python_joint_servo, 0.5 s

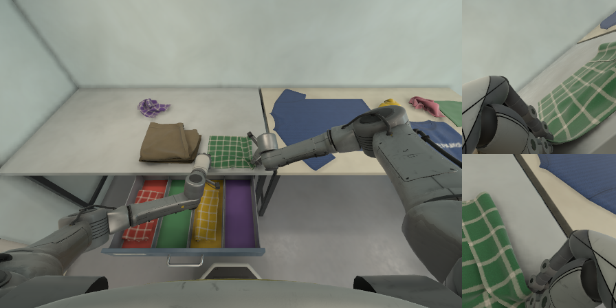R joints 69 37 -110 90 45 -50 152, 654 -121 822, -3 45 -89, 60 -71 -37, 0, tips 17 42 135, 27 54 136, 6 54 135, -12 51 131. L joints 26 32 -70 85 -37 -53 98, 637 117 824, 47 1 -88, -88 8 -47, 0, tips 17 -44 135, 25 -54 136, 6 -51 135, -11 -51 132. Torso joints 859. Base. Head 0 52. Camera 132 0 1551, 62 0 -79, 0 -100 0
right.servo_j([1.199, 0.641, -1.917, 1.565, 0.792, -0.875, 2.648])
right.gripper.move(0.000)
right.move_thumb(0.017, 0.042, 0.135)
right.move_index(0.027, 0.054, 0.136)
right.move_middle(0.006, 0.054, 0.135)
right.move_ring(-0.012, 0.051, 0.131)
left.servo_j([0.460, 0.551, -1.224, 1.481, -0.652, -0.931, 1.716])
left.gripper.move(0.000)
left.move_thumb(0.017, -0.044, 0.135)
left.move_index(0.025, -0.054, 0.136)
left.move_middle(0.006, -0.051, 0.135)
left.move_ring(-0.011, -0.051, 0.132)
torso.move(0.859)
base.move(0.000, 0.000, 0.000)
head.move(-0.002, 0.900)

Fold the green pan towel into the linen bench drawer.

right.gripper.move(0.024)
right.move_thumb(0.015, 0.028, 0.134)
right.move_index(0.026, 0.073, 0.136)
right.move_middle(0.006, 0.071, 0.135)
right.move_ring(-0.012, 0.071, 0.132)
left.gripper.move(0.025)
left.move_thumb(0.014, -0.028, 0.134)
left.move_index(0.025, -0.073, 0.136)
left.move_middle(0.007, -0.069, 0.135)
left.move_ring(-0.011, -0.070, 0.132)
